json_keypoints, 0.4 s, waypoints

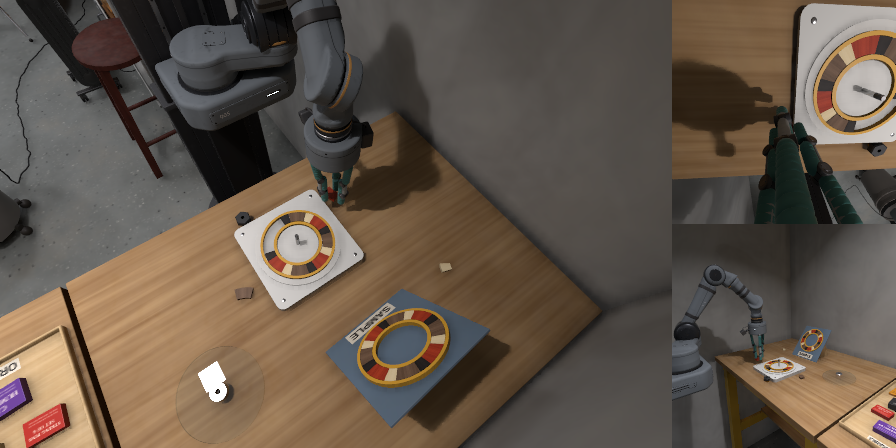R 461 78 53, 3 1 -100, 68 -73 1, 26. Base. Camera 785 -159 681, -37 28 -89, 57 82 2
{"arm": {"points": [457.4, 77.1, 172.8, 444.8, 95.2, 52.6, 476.5, 61.5, 53.1]}, "base": [0.0, 0.0, 0.000]}

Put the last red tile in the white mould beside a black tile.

{"arm": {"points": [449.9, 22.5, 172.9, 450.9, 45.0, 53.2, 461.4, 4.6, 53.0]}, "base": [0.0, -0.2, 0.000]}
